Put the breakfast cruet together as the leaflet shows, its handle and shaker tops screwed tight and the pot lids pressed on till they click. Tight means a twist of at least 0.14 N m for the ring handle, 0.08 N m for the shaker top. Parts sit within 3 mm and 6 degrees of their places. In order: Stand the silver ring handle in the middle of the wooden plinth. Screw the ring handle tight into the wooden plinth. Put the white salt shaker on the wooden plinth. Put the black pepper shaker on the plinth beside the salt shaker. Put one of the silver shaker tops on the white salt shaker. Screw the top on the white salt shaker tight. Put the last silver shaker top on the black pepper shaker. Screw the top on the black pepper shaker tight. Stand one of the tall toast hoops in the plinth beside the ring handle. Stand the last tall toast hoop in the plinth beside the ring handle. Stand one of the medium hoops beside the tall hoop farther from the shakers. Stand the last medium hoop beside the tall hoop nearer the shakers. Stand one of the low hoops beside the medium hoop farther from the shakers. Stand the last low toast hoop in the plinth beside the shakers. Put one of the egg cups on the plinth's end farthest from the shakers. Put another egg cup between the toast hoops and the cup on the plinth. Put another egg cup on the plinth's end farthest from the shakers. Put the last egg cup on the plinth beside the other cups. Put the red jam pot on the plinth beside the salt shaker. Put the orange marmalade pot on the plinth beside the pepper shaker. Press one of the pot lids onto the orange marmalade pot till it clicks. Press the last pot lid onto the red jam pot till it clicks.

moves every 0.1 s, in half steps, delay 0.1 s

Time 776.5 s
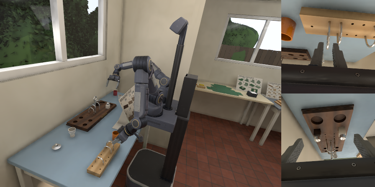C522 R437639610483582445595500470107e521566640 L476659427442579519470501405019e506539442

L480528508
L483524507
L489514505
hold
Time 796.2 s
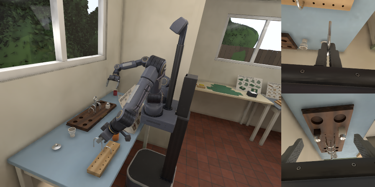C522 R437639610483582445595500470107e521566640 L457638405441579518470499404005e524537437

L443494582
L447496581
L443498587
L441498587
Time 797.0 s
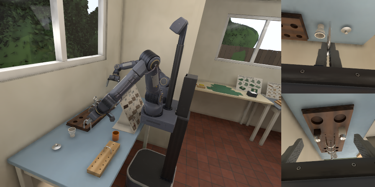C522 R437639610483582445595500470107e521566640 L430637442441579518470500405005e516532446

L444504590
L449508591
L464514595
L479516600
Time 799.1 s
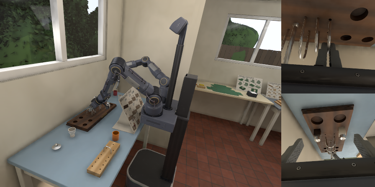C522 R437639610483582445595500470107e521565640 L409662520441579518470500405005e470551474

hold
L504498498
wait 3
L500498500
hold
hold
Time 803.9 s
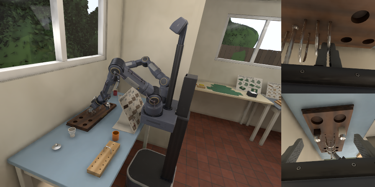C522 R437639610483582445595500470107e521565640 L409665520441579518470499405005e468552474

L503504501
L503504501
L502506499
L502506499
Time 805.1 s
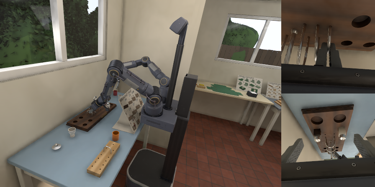C522 R437639610483582445595500470107e521565640 L409667520441578518470499405005e467555473

L502496499
hold
hold
hold
hold
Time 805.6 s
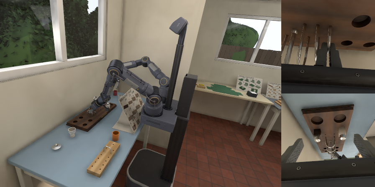C522 R437639610483582445595500470107e521565640 L409667520441579518470499405005e467555474

L502496499500500500515
L502496499500500500506
hold
hold
hold
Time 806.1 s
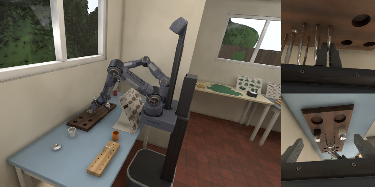C522 R437639610483582445595500470107e521565640 L409667520441579518470499405006e467554474

L502498499
L502496499
L507490497
L514480496
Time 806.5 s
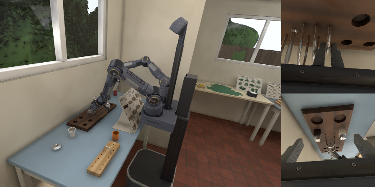C522 R437639610483582445595500470107e521565640 L408666520441579518470499405011e467554474

L521470493
L524464490
L517478495
hold
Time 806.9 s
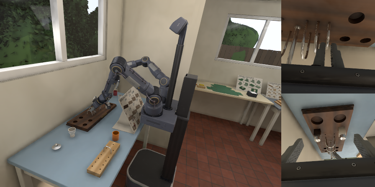C522 R437639610483582445595500470107e521565640 L412661518441579518470499405011e472548473

hold
hold
L513482495502500499504
L523464488
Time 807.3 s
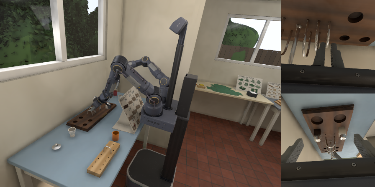C522 R437639610483582445595500470107e521566640 L413660519441579518470499405011e472548473

L525450470
L521442450500500500507
L510440431
L501442419
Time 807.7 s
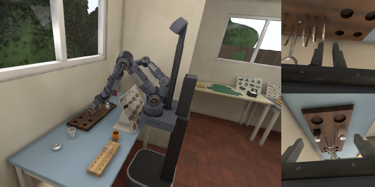C522 R437639610483582445595500470107e521565640 L417650512441579519470500405018e482539470

L497452408
L498466406
L502476400
L507484397
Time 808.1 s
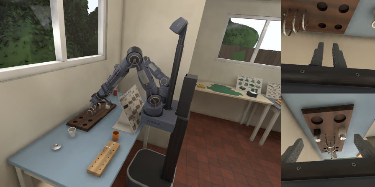C522 R437639610483582445595500470107e521566640 L417640493441579519470500405018e496531464

L510488398
L512488398
L524494401e531502470
L542502409
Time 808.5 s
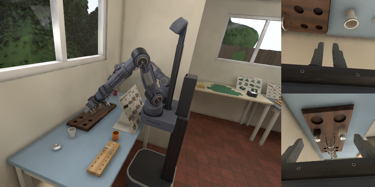C522 R437639610483582445595500470107e521566640 L418637471441579519470500405018e504531455

L561508418
L578514431
L583516440
L586516441
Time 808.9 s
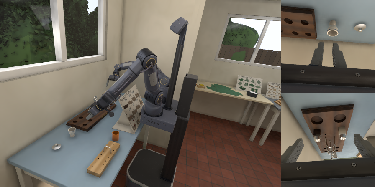C522 R437639610483582445595500470107e521566640 L430639453441579519470500405018e513531449

L585514439
L584512437
L586514441
L583516444
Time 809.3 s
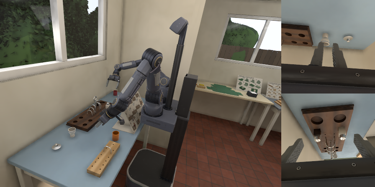C522 R437639610483582445595500470107e521566640 L449642439441579519470500405018e520529449

L584516441
L583518440
L579528439
L569542443
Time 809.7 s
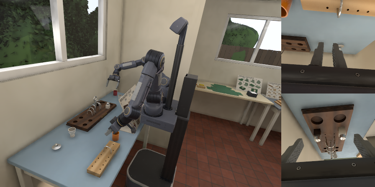C522 R437639610483582445595500470107e521566640 L466645427441579519470500405018e523530446

L536556466
L504564490
L491554504
L494534507
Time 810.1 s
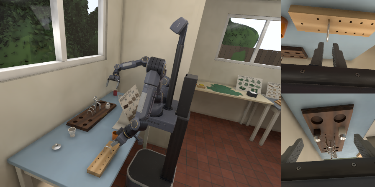C522 R437639610483582445595500470107e521566640 L475657419441578519469501405018e524539434

L498514505
hold
hold
hold
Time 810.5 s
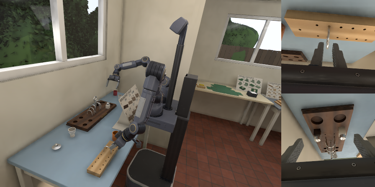C522 R437639610483582445595500470107e521566640 L473662419441579519470500405018e524542431

hold
L497508503
L492516506
L483522507
L482526508
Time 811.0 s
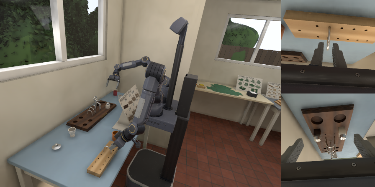C522 R437639610483582445595500470107e521566640 L472664420441579519470500405018e524544430

L483522507
L487514505
L494506502
hold
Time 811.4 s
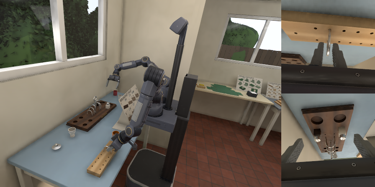C522 R437639610483582445595500470107e521566640 L468669421441579519470501405018e522548426

hold
L503498501500500500482
hold
hold
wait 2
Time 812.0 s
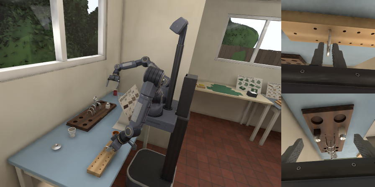C522 R437639610483582445595500470107e521566640 L468669421441579519470501405010e522549426

hold
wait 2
L504494498
L504490498
L503484501
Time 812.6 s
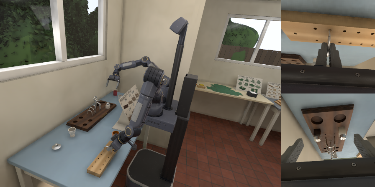C522 R437639610483582445595500470107e521566640 L468669421441579519470501405005e522548426

L503478501
L504470500
L504466500
L504462500
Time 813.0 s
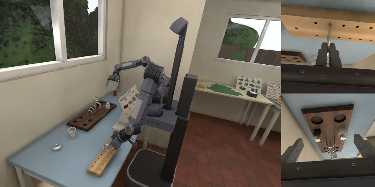C522 R437639610483582445595500470107e521566640 L468664421441579519470500405005e522545429

L502452504
L499436503
L494420502
L482414510
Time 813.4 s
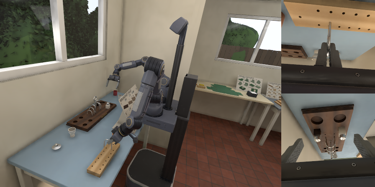C522 R437639610483582445595500470107e521566640 L468654421442579519470500405005e522537438

L468422522
L447450544
L429478560
L421492565
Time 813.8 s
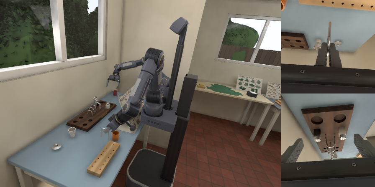C522 R437639610483582445595500470107e521566640 L461638426442579519470500405005e522528451

L421492565
L424494568
L425498570
L425498566
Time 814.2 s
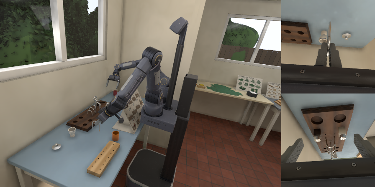C522 R437639610483582445595500470107e521566640 L443637441442579519470501405005e518528452

L425496559
L426498557
L429498560
L447498572
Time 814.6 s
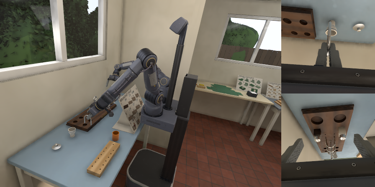C522 R437639610483582445595500470107e521566640 L426638455442579519470501405005e510531450

L467498587
L492498594
L507498596
L510496598
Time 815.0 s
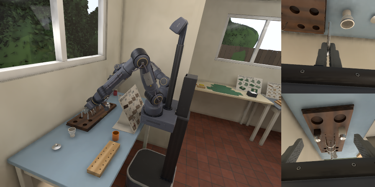C522 R437639610483582445595500470107e521566640 L417638473442579519470501405005e503532455

L511494599
L513494605
L517496603
L519498604
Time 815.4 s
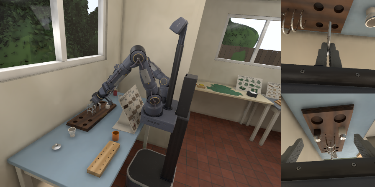C522 R437639610483582445595500470107e521566640 L419637495441579519470500405005e499528467

L522498606
L523498603e489494567
L527498601
L529498601
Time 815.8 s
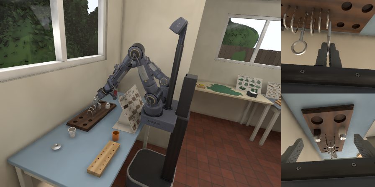C522 R437639610483582445595500470107e521566640 L423637517441579519470500405005e496526483

L530496604
L529494601
L527498597
L517518588
